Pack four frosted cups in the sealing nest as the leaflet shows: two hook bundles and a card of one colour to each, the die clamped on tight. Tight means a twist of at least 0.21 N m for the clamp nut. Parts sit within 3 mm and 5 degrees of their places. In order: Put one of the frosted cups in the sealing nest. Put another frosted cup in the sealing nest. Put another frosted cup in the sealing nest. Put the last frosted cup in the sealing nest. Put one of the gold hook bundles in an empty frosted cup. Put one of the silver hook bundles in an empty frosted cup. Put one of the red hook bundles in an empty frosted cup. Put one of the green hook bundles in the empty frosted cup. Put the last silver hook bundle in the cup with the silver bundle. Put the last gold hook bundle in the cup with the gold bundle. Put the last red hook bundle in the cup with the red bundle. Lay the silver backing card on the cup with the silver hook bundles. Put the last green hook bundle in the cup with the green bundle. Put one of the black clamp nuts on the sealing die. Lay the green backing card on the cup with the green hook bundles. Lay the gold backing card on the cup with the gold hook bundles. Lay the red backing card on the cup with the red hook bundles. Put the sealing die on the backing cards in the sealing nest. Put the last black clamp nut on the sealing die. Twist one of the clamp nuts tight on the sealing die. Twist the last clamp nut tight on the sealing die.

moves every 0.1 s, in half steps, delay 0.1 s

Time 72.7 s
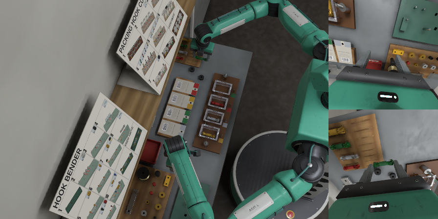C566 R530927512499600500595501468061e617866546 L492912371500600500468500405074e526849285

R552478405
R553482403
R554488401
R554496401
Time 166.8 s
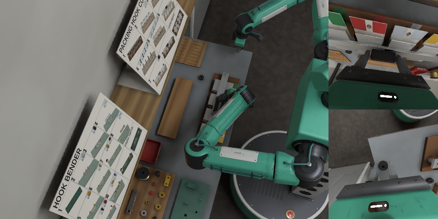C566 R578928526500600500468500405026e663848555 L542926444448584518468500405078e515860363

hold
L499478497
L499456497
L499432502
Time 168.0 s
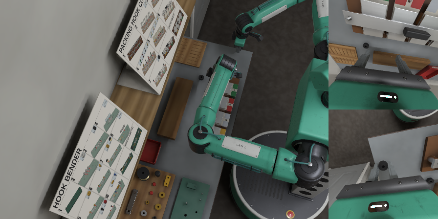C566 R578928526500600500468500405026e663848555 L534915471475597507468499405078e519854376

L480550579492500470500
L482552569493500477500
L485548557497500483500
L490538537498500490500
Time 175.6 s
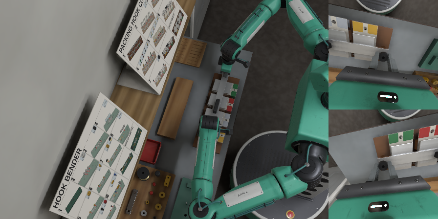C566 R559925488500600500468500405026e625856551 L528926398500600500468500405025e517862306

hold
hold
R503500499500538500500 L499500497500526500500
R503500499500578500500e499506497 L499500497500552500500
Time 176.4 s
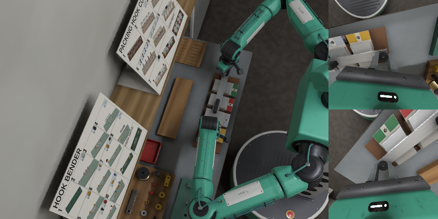C566 R559927489500600500418500443026e626858551 L528927398500600500431500427025e517860307

R501500498500592500500 L501500498500564500500
R500500496500594500500e495510496 L499500497500564500500
R500500496500594500500 L499500497500562500500
R500500496500586500500 L501500498500558500500
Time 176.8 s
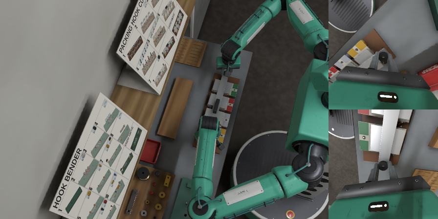C566 R559927489500600500400500509026e627860551 L528927398501600500406501467025e517858307

R499500497500554500500 L501500498500536500500
hold
R497500497 L501500498500502500500
hold
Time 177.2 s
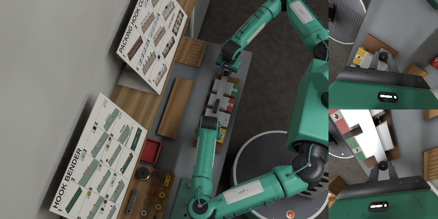C566 R559927489500600500413500549026e627862551 L528927398500600500400500494025e516857307

R497500497500500500514 L501500498500500500514
R497500497500500500511 L501500498500500500513
R499500497
hold
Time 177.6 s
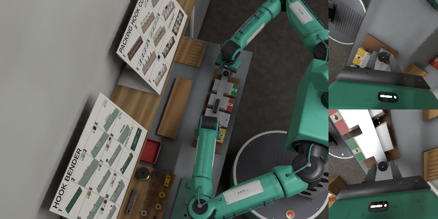C566 R559927488500600500413500549040e627862551 L528927398500600500400500494038e516857307

R503498499500492500500 L503498499502492501500
R503498499500456500500e494492499 L501498498500456500500
R501498498500418500500 L501498498500418500500
R503498499500400500500 L501498498500400500500
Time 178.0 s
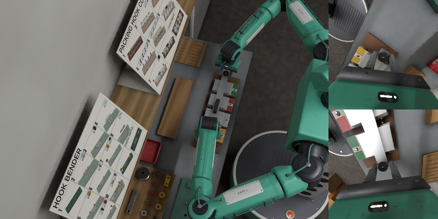C566 R558927488500600500407500536037e626861551 L528927398501600500402501480038e517858307

R503498499500398500500e497486503 L501498498500398500500
R501498498500396500500 L501498498499398502500
R501498498500396500500 L501498498499396502500
R501498498500398500500 L503500499500396500500e503514499
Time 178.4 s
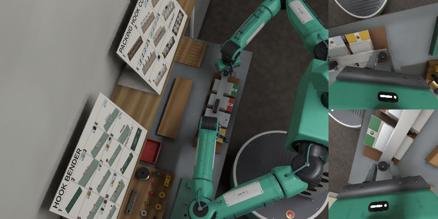C566 R559927488500600500408500461037e626858551 L528927398500600500443500418038e518862306

R502498501500398500500 L500500500500398500500
R502498501500396500500e496490500 L501500498500398500500
R501498498500396500500 L503498499502396501500
R501498498500398500500e492490499 L503498499502396501500
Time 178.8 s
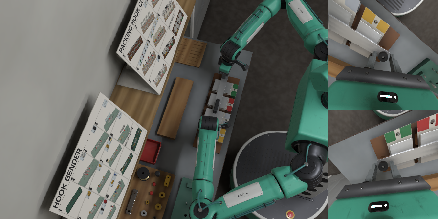C566 R559927489500600500463500407037e625857551 L528927398500600500519499402038e518865306

R501500498500398500500 L503498499500398500500
R501498498500398500500 L501498498500398500500
R501498498500396500500e492490499 L501500498500398500500
R503498499500396500500 L501500498500396500500
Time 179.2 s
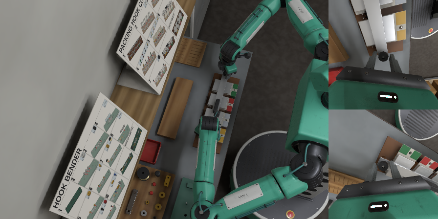C566 R558927488500600500539500408037e625855551 L528927398500600500583500444038e520870306

R503498499500396500500 L503500499500396500500
R501498498500398500500e493486501 L503498499500398500500
R500498500500398500500 L501498498499398502500
R500498500502396501500 L501498498499396502500e505518502
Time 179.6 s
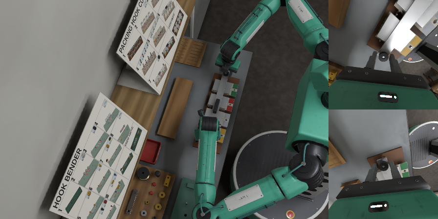C566 R559927488500600500593500463037e624852551 L528927398500600500598500519038e522875305

R503498499500396500500 L502498501500396500500
R503498499500396500500 L503500499500398500500
R501498498500398500500 L501500498500398500500
R501498498500398500500e492488499 L501498498500396500500
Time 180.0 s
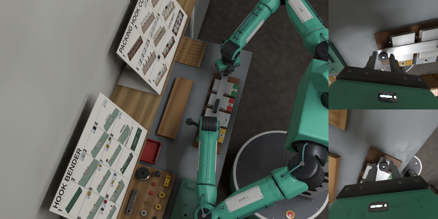C566 R559927489500600500592500539037e623851551 L528927398500600500557500582038e523880306

R501498498500398500500 L501498498499396502500
R501498498499396502500 L503498499499398502500
R503500499500396500500 L503498499500398500500
R503498499500398500500e496488500 L502498501500396500500
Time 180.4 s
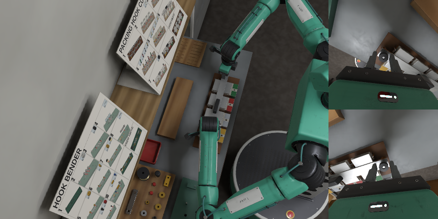C566 R558927488500600500537500593037e623849551 L528927398500600500482500598038e526885306

R501498498500406500500 L503500499500404500500
R501498498500440500500 L501500498500440500500
R501498498500478500500
hold
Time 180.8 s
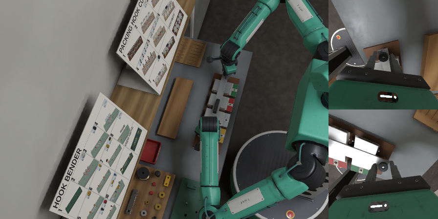C566 R558927488500600500474500597037e622847551 L528927398500600500426500567038e529891307

hold
L503498499
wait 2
L502498501
hold
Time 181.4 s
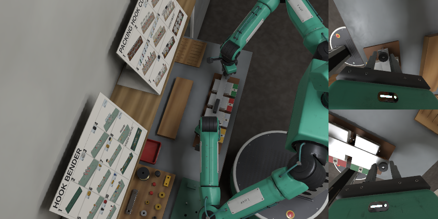C566 R558927488500600500473500596037e622847551 L528927398500600500425500566038e529891307

hold
hold
R503498499500500500472 L501498498500500500472
hold
hold
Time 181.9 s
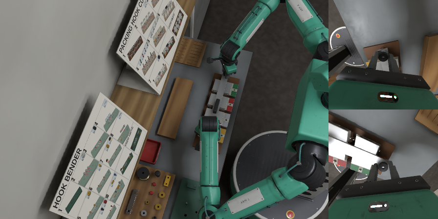C566 R559927488500600500473500596027e622847551 L528927398500600500425501566026e529891308

hold
R501498498500524500500 L503500499500522500500
R501498498500564500500 L503500499500564500500
R501498498500594500500e500506500 L503500499500592500500e485470495
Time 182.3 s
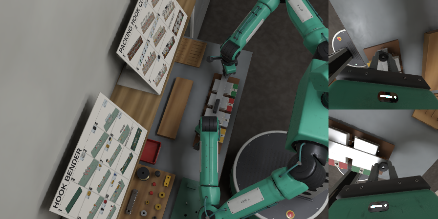C566 R559927488500600500486500599026e622847551 L528927398500600500435500576025e528890307

R501498498500602500500 L503500499502600501500
R501498498500602500500 L501498498500600500500
R502498496500602500500 L501500498500600500500
R502498496500604500500e498504499 L501500498502602501500
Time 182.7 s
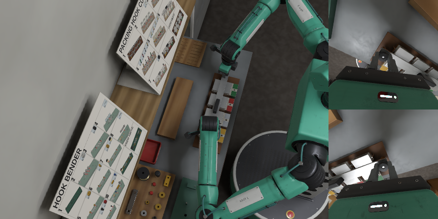C566 R559927489500600500559500581026e623849551 L528927398500600500504500600025e525884307

R502498496500604500500 L501500498500602500500
R500498496500602500500 L501500498500600500500
R500498496500602500500 L501500498500600500500
R500498496500604500500e498508499 L501498498500602500500
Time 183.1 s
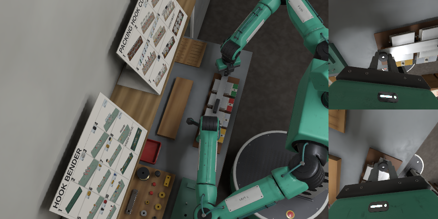C566 R559927489500600500599500516026e624851552 L528927398500600500572501569025e523879306

R500498496500604500500 L501500498501602498500
R498496495500602500500 L500500500501600498500
R497496497500602500500 L500498500500600500500
R497496497500602500500e496506498 L501498498500602500500
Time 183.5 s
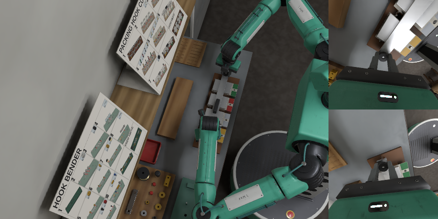C566 R559927489500600500581500442026e624853552 L528927398500600500600500500025e521874306

R497496497500604500500 L501498498500602500500
R497496497500604500500 L501498498500600500500e491474505
R497496497499602502500 L501500498500600500500
R496496498499602502500 L503500499500602500500
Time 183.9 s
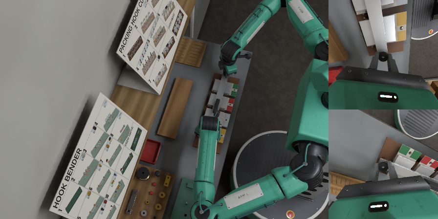C566 R559927488501600500517500401026e625855551 L528927398500600500572500430025e520869306

R496496498502604501500e498508499 L503498499500602500500
R496496498501604503500 L503498499500600500500
R496496498501602503500 L503498499498600499500
R498496499502602501500e498506499 L503498499498602499500
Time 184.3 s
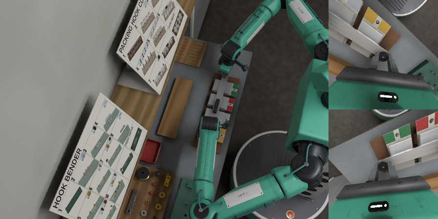C566 R559927488501600500442500418026e626857551 L528927398500600500503500400025e518865306

R498496499502604501500 L501498498500602500500
R498496499502604501500 L501498498500600500500
R497496501502602501500e498506499 L501498498500600500500
R497496501502602501500 L501498498500600500500
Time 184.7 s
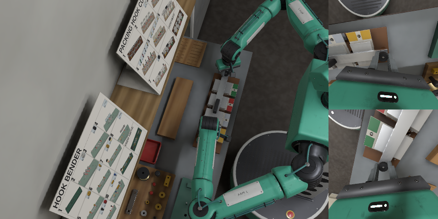C566 R559927488500600499401500483026e626859551 L528927398500600500433500426025e517861307

R497496501502604501500 L501498498499600502500
R499496502502580501500 L501498498499578502500
R499496502502538501500 L501498498500538500500
hold
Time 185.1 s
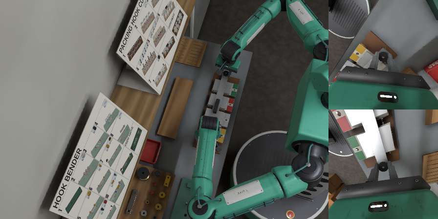C566 R559927488500600499411500545026e627861551 L528927398500600500402500480025e517858307

hold
R499496502502500501514 L501498498500500500515
R499496502502500501511 L501498498500500500513
hold
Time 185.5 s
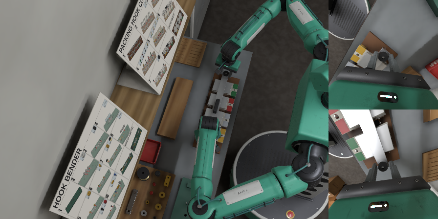C566 R558927488500600500412500547040e627862551 L528927398501600500402501481039e517858307

hold
R503498499500492500500 L503498499500492500500
R503498499500456500500 L503498499500456500500e499500502
R501500498500416500500e493486501 L503498499500418500500
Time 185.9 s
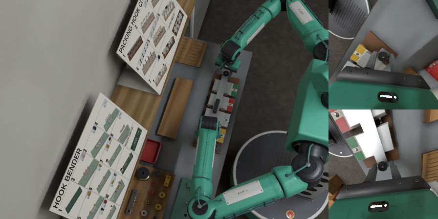C566 R558927489500600500411500545037e627861551 L528927398501600500402501479038e517858307

R501500498500400500500 L501498498499400502500
R501496498500398500500 L501498498499396502500
R503498499500396500500 L503500499500398500500
R501498498500396500500 L502498501502398501500
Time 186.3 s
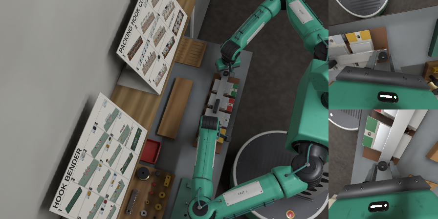C566 R558927488500600500405500468037e626859551 L528927398500600500446500416038e517860307

R501498498500396500500e491484500 L501500498500396500500
R501498498500396500500 L501500498500396500500
R501498498502398501500 L501500498500398500500
R501498498502398501500 L501498498502396501500
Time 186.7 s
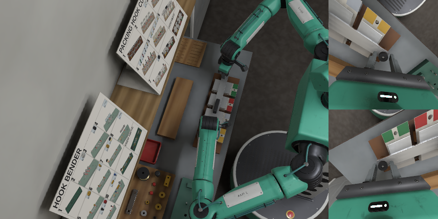C566 R558927488500600500456500410037e625856551 L528927398500600500522500402038e518865306

R503498499500398500500 L501498498502396501500
R503498499500396500500e494488499 L501498498500398500500
R503498499500396500500 L502498501500398500500
R501498498500396500500 L502498501500396500500e504514502
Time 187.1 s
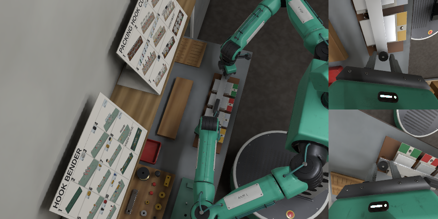C566 R558927488500600500533500405037e625855551 L528927398500600500584500446038e520870306

R501498498500398500500 L503500499500396500500
R501496498502398501500 L501498498500398500500
R503498499502396501500e492488499 L503498499500398500500
R503498499500396500500 L503500499500396500500
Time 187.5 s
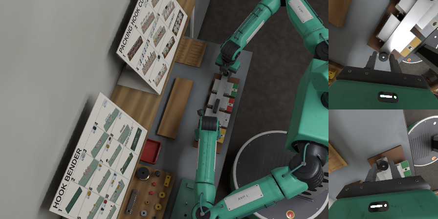C566 R558927488500600500585500447037e624853551 L528927398500600500599500512038e521873306

R501498498500398500500 L503500499499396502500
R501498498500398500500 L501498498499396502500
R500498500500396500500e492488499 L501500498500398500500
R502498501500396500500 L501500498500398500500
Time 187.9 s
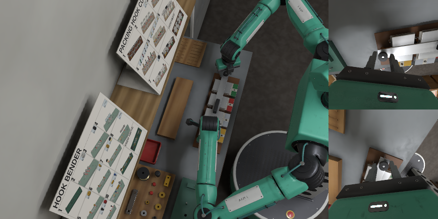C566 R559927488500600500595500532037e624851551 L528927398500600500554500584038e523879306

R503498499502398501500 L500498500500398500500
R503498499500396500500 L501498498500396500500
R501498498500396500500e494490499 L501498498500396500500
R501498498500398500500 L503500499500396500500
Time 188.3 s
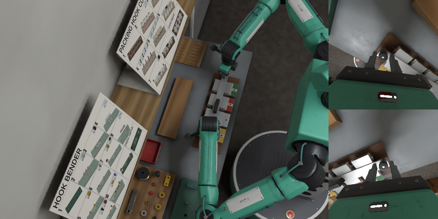C566 R559927488500600500544500590037e623849551 L528927398500600500478500598038e526885306

R501498498500398500500 L503500499500398500500e510522507
R503500499500404500500 L503498499500404500500
R501500498500440500500 L501498498499440502500
R501498498
